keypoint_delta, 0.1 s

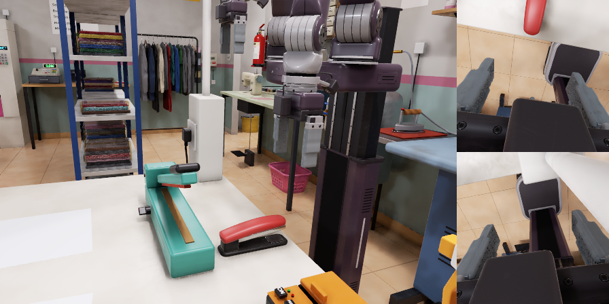R 8 -32 967, 0 100 0, -36 0 93, 94. L 136 174 615, -1 100 -1, -36 0 93, 94. Camera 365, 1 28 96, 100 -3 0

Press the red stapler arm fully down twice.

R500500500500500500500500500 L512476508500500501500501501
